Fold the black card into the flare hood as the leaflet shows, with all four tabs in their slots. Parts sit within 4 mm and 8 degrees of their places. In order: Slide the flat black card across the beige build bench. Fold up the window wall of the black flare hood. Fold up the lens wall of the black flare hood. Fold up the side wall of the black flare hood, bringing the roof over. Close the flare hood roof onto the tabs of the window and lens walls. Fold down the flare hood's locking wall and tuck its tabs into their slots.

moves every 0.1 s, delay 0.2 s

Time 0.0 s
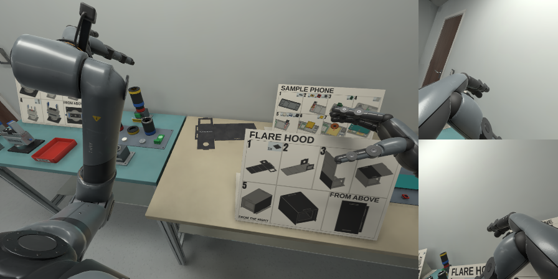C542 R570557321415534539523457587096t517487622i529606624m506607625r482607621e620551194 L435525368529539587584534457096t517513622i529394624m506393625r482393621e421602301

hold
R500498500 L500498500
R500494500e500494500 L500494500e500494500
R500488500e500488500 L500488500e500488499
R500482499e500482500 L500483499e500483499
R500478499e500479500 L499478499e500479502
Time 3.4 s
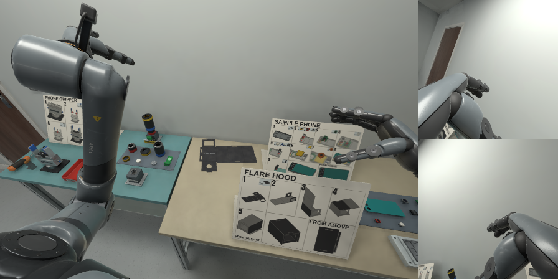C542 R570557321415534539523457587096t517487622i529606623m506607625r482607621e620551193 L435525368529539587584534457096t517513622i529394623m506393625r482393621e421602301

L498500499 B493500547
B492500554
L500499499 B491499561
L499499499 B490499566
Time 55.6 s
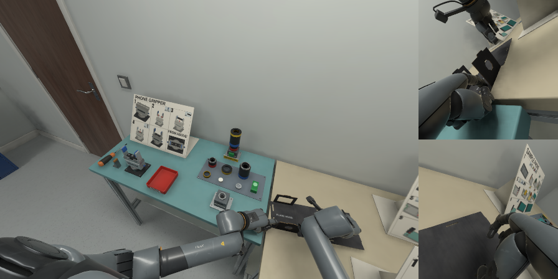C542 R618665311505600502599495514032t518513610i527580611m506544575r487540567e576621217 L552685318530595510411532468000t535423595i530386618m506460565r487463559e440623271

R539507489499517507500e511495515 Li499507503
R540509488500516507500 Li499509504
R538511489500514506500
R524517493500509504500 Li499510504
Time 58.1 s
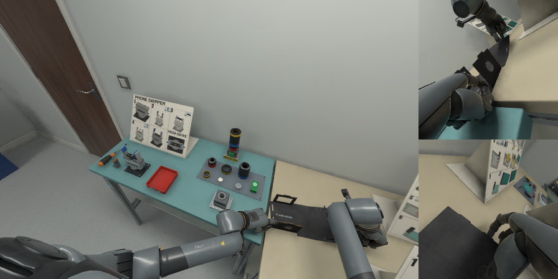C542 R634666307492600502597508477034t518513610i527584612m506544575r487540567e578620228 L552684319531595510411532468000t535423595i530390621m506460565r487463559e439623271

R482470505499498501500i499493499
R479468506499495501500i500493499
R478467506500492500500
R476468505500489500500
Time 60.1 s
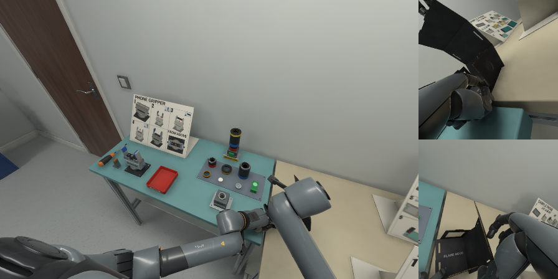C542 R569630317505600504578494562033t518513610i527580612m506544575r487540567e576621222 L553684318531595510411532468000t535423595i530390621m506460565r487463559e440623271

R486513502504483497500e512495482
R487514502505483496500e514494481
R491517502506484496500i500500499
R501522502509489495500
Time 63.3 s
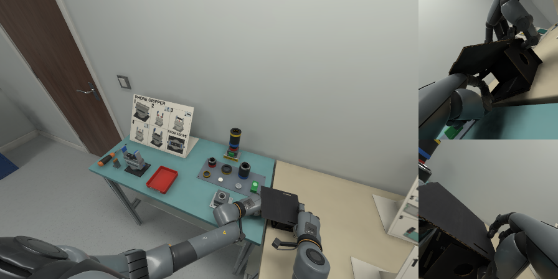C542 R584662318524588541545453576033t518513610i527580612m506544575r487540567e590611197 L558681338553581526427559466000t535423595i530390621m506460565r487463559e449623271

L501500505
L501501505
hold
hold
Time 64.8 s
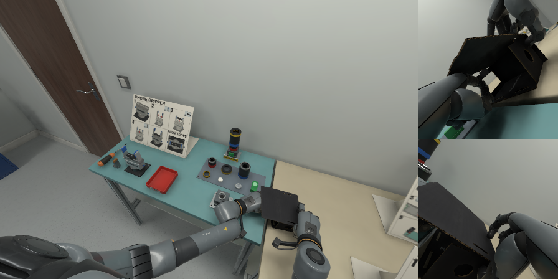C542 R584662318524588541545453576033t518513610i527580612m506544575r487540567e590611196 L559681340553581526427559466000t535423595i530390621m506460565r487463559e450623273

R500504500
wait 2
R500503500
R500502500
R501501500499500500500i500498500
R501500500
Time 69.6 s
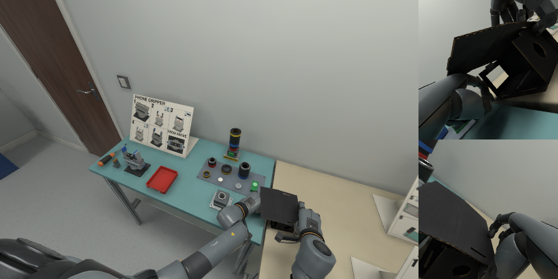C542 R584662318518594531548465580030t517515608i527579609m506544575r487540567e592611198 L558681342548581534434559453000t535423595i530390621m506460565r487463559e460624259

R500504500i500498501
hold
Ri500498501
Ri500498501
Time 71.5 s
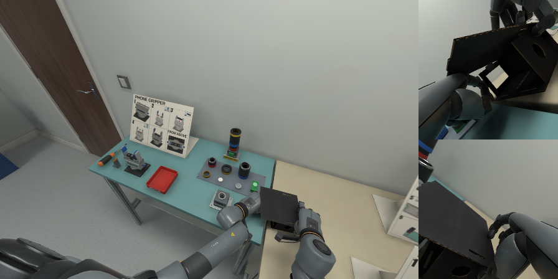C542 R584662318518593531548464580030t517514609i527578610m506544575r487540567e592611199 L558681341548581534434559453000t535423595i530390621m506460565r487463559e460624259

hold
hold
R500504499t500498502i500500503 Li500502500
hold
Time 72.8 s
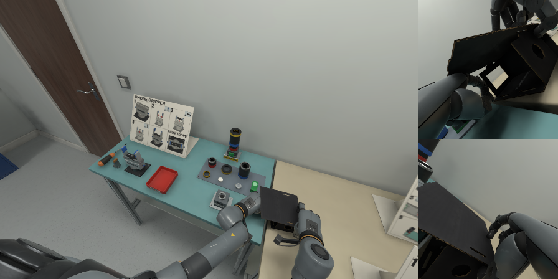C542 R584662318521591536546458578033t517512610i527579612m506544575r487540567e590611197 L558681341548581534434559453000t535423595i529391621m506460565r487463559e460624259

L501501500
Ri500501501 Li500498499
Li500498499
Li500498499
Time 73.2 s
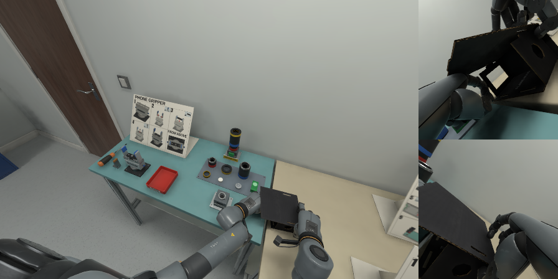C542 R584662318521591537546458578033t517512610i527580612m506544575r487540567e590611197 L558681341548581534434559453000t535423595i530390621m506460565r487463559e460624259

L500500502
L499500504i500499500
R501504500 L496501503501501500500
R501503500 L493502500501502500500i500502500
R501502500 L492502496500503500500
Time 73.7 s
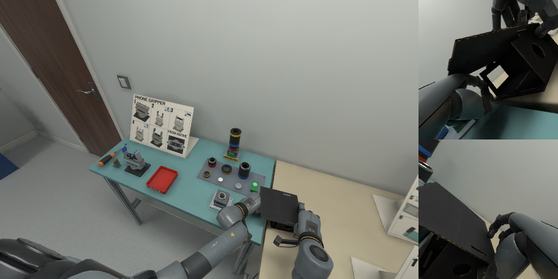C542 R584662318521591537546458578033t517512610i527580612m506544575r487540567e590611197 L557681342549580534434559453000t535423595i530388620m506460565r487463559e459624260

R501501499 L494501491500504500500
L498502489500504500500
R502501500i500499500 L502502490500504499500
L507501493500504499500
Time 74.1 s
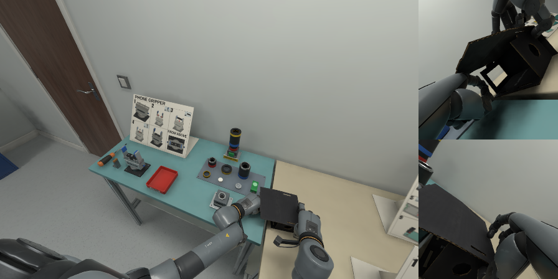C542 R584662318521591536546458578034t517512610i527581613m506544575r487540567e590611196 L555682338550580532432560458000t535423595i530390620m506460565r487463559e453625260

R501502500 L510501497500503500500
R500503500 L509501499
Ri500499499 L505500499
hold
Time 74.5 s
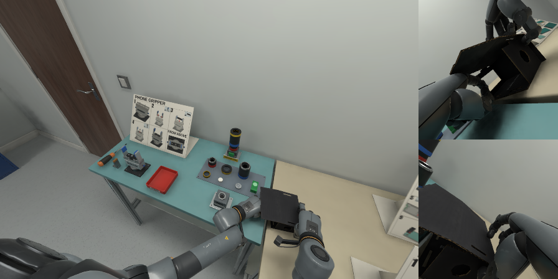C542 R584662318521591536546458578034t517512610i527581612m506544575r487540567e590611196 L557682336552580530431560460000t535423595i530390620m506460565r487463559e453625262

hold
R501502500i500498500
R501503500t500502500i500496500 L494500496500502500500
R501504500t500505499i499494499m500500499r500500498 L483499486500504501500
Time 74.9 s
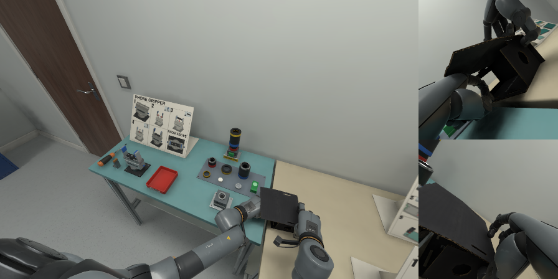C542 R584662318521591536546458578034t517512610i527581611m506544575r487540567e590611196 L558682336552580530431560460000t535423595i530390620m506460565r487463559e454625262

Rt500508499i499492499m500500497r500500497 L474498479499505501500
R500504500i499492499 L470496477499505501500
Rt501505499i500493499m500500497r500500497 L466493480499504502500
Rt501503500i500496500m500500497r500500497 L463489484498502503500
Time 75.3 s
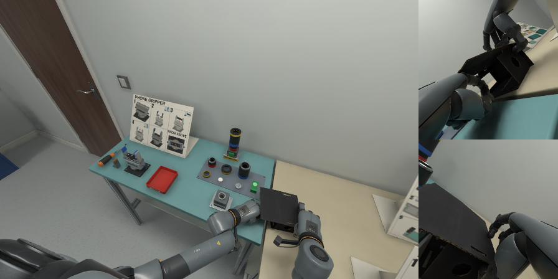C542 R584662318521591536546458578030t517515610i527579610m506544572r487540564e590611197 L548681328553581526427559465000t535423595i530390620m506460565r487463559e439625261

Rm500500497 L461487487497500504500
Rm500500497r500500497 L459487487498500505500
R501504500m500500497r500501498 L468490490498500504500
R501505500t501503499r500501498 L486495496
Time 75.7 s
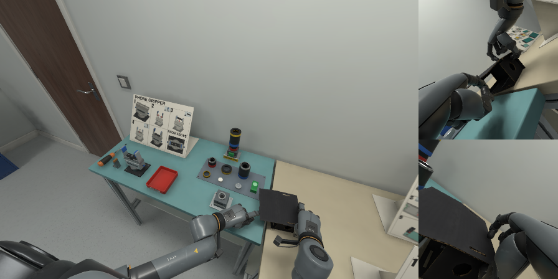C542 R584662318521591536546458578029t517515610i527579610m506544569r487540561e590611197 L530675321548585523423553464000t535423595i530390620m506460565r487463559e419620256

Ri500496499
R501506500m500500499r500501499
Rt501502500 L501501501
hold
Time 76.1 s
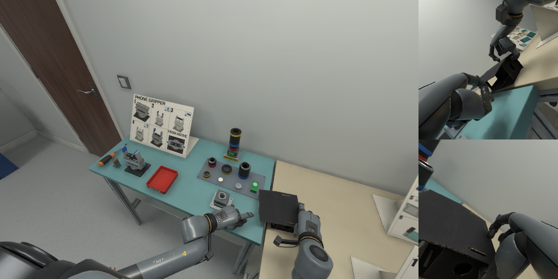C542 R584663318521591536546458578029t517516609i527579610m506544567r487542559e590611197 L527674320547586522423552463000t535423595i530390620m506460565r487463559e415619256

Rt501501500i500496500
Ri500497500
Rt501500500m500500501r500499501
Rm500500502r500499502
Ri500498501
Ri500497500m500500503r500500502 L500501502
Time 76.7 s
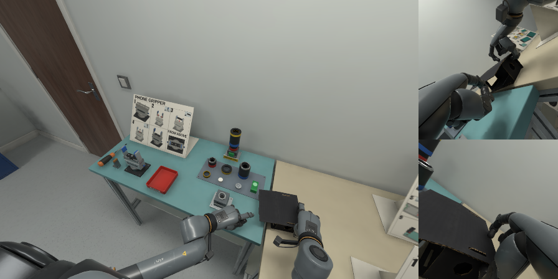C542 R584663318521591537546458578030t517515609i527579609m506544568r487541561e590611197 L527674320547586522423552463000t535423595i530390620m506460565r487463559e416619256

Ri500498500r500500502
Rm500500502
Rm500500502r500500502 L501500500
hold
R501503500499500501500 L501498501500501500500
R500501498501500506500t500499500i500498501m500500502r500499501 L500486503499503503500
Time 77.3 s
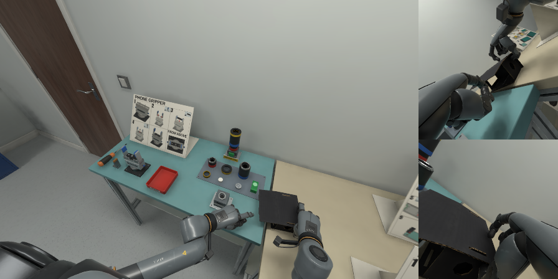C542 R584663318521591537546458578030t517515609i527580609m506544571r487541563e590612197 L527674320547586522423552463000t535423595i530390620m506460565r487463559e416619256

R499498497502500512500t500498501i500500502m500500503r500499502 L499474504498505506500
R499495496503500515500i500500502m500500503r500499503e506492490 L499469504497506508500
R499494496504500515500 L501470504496506508500
R501496495503500509500t500499501m500500501 L507483506497504505500
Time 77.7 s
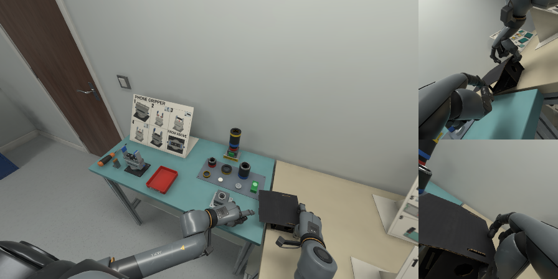C542 R583662317510592539551462577031t517514609i527579610m506544573r487540565e591609193 L526667321543589518418546467000t535423595i530390620m506460565r487463559e409614267

R502499493 L514498508499502503500
R503500493 L517503508
R503501493 L517504508499500501500
R502502495 L514507506499500501500
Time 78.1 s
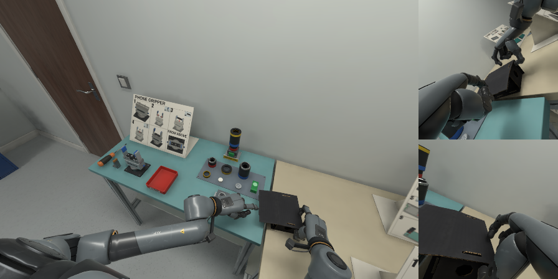C542 R583661314500591542555465576032t517513610i527580611m506544575r487540566e591608190 L531662324537592513413539470000t535423595i530390620m506460565r487463559e412612278

R501504497 L509510504500500501500
R500505498 L504512502
R500505499 L502513501
R500504500 L503514499
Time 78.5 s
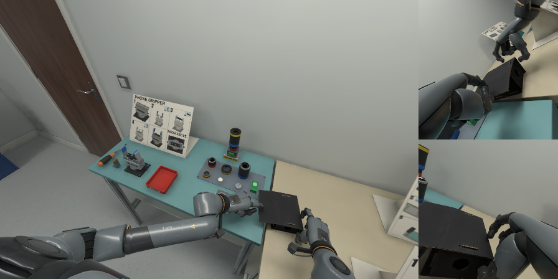C542 R584663313500591542555465576032t517513610i527580611m506544575r487540566e591607188 L535666326535593512412537470000t535423595i530390620m506460565r487463559e417614280

Ri500500501 L506515498
L509515498
R500504500 L512514498i500501501
L514512498
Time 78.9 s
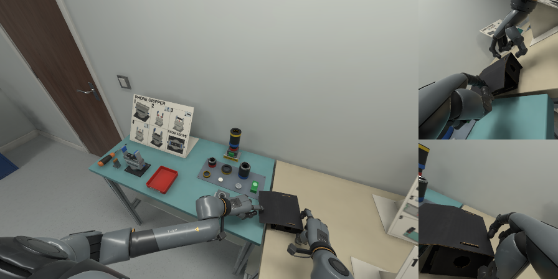C542 R584663313500591542555465576033t517513610i527580611m506544575r487540566e590608188 L537672326535593513413538470000t535423595i530390620m506460565r487463559e421616279

L515509497
L516507497i500499500
L517505497
R500505500 L515503497i500497499
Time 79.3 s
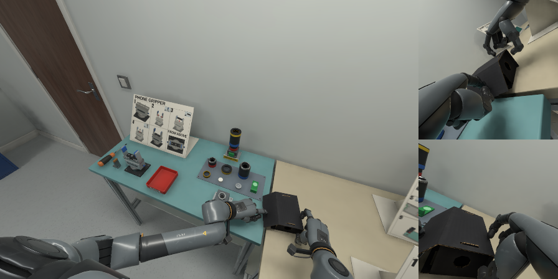C542 R584663313500590543555464576033t517513610i527580611m506544575r487540566e590608188 L543676324536593513413538469000t535423595i529392621m506460565r487463559e428619277

R499505500 L512501498
R495505501497500497500i500499502 L507500499
R491504502496500493500 Li500497499
R488504503497499492500 L502500500
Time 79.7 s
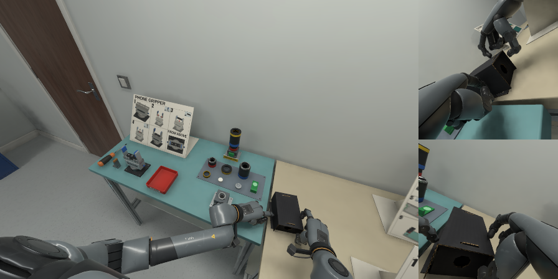C542 R584663313501591543555464576033t517513610i527581611m506544575r487540566e590608189 L549677323535593513413538469000t535423595i529392622m506460565r487463559e433621276

R489504503497499492500e498505509 Li500495498
R492505502i500496501 L501501500
R497507501i499496500 L501502501
R498508500498499500500i499495500 Li501494497
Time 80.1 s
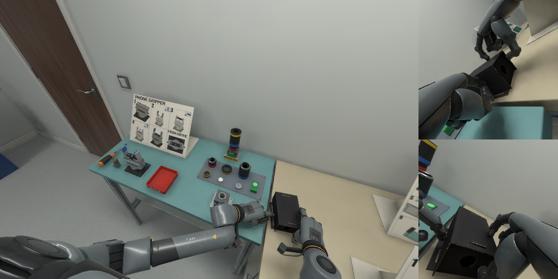C542 R580663314512591540550460577034t517513610i527582612m506544575r487540566e589610191 L549677323536593513413538469000t535423595i529392622m506460565r487463559e433621276

R499509500 L501502501
R499509500i499494500 L497501502
R499507500i499493500 L493500502
R499496500 L489499503
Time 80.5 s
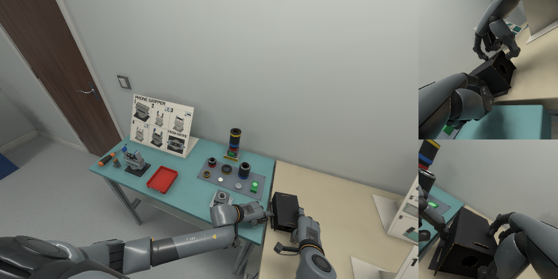C542 R580663314513591540550459577034t517513610i527583612m506544575r487540566e588611192 L549678323536593513413538469000t535423595i529390620m506460565r487463559e432621276

R499485500i499493500 L487498504i500502501
R499485500i500497500 L491498503i500503502
R499493500500500500500i500502500
Ri500504500 Li500502501
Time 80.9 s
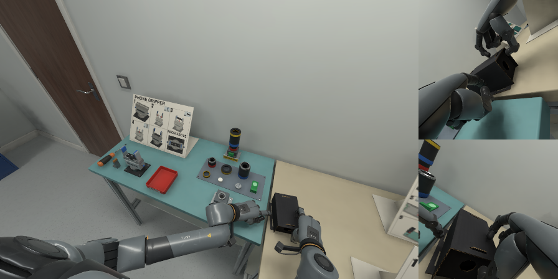C542 R580659314512592538550461578030t517513610i527576612m506544575r487540566e589609191 L544677324536593513413538469000t535423595i530388620m506460565r487463559e428619276

hold
R500498498t500497504i500505504 L499498499
R501484490t500492510i501509511 L490484495
R502469481t500487512i501513512e512483482 L481469491
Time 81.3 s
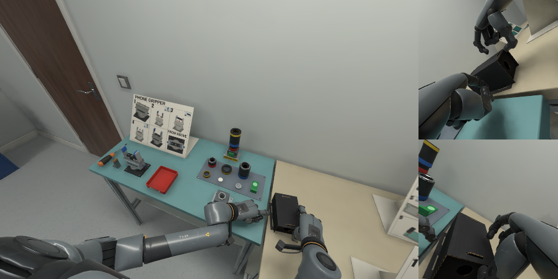C542 R579658313512591539550461577033t517512611i527580613m506544575r487540566e589609190 L543677324535593513412538470000t535423595i530390621m506460565r487463559e427619277

R501462477t500483509i501516508e514478480 L478463489
R501461476t500484503i501515502e511477479 L478462489
R503462478t500488500i501511500e509476479 L479463489
R503466480t500493498e508476480 L480466490
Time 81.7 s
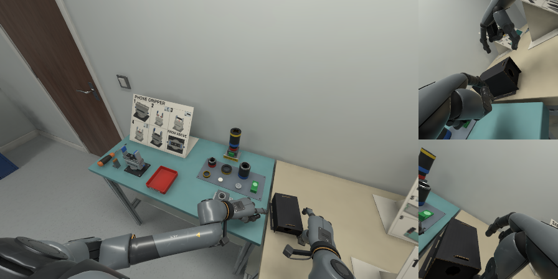C542 R581643304512591539550461577061t517494623i528599625m506544575r487540566e595600182 L535662320536593513413538470000t535423595i530390621m506460565r487463559e415615276

R501479488t500496499e505485488 L488479495
hold
hold
R501501501
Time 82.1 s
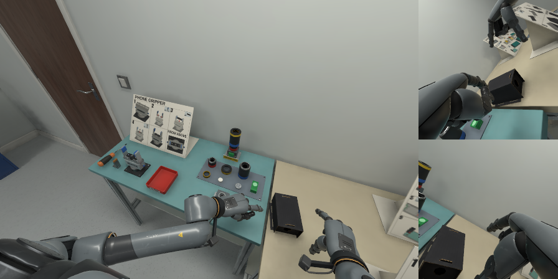C542 R581633298512591539550461577070t517487622i529605624m506544575r487540566e597594176 L529652317536593513413538470000t535423595i530390621m506460565r487463559e408611275

hold
hold
L499500499
hold
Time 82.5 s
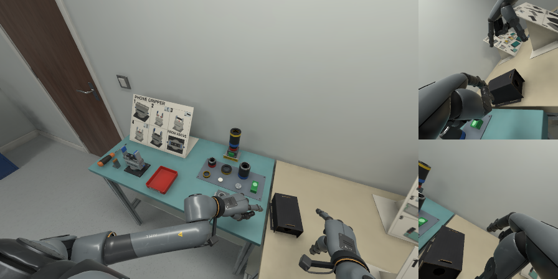C542 R581633298512592538550461577071t517487622i529605624m506544575r487540566e596594176 L529652317535593512412538470000t535423595i530390621m506460565r487463559e408611275

L500500500
hold
hold
hold
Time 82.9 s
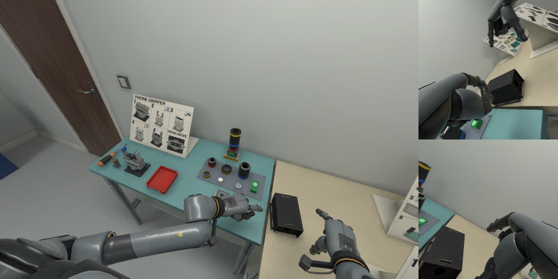C542 R581633298512592538550461577071t517487622i529605624m506544575r487540566e597594176 L529652317535593512412538470000t535423595i530390621m506460565r487463559e408611275

hold
hold
hold
hold
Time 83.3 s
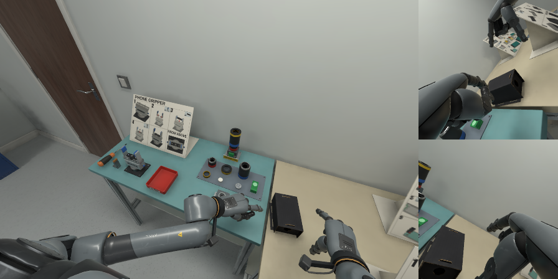C542 R581633298512592538550461577071t517487622i529605624m506544575r487540566e597594176 L529652317535593513412538470000t535423595i530390621m506460565r487463559e408611275

hold
hold
hold
hold
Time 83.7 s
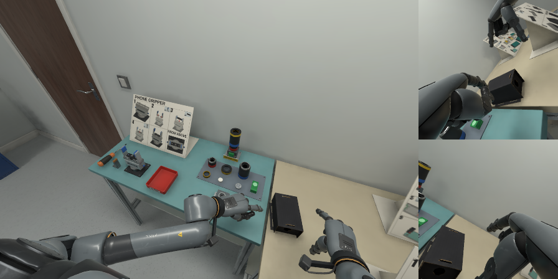C542 R581633298512592538550461577071t517487622i529605624m506544575r487540566e597594176 L529652317535593512412538470000t535423595i530390621m506460565r487463559e408611275

done
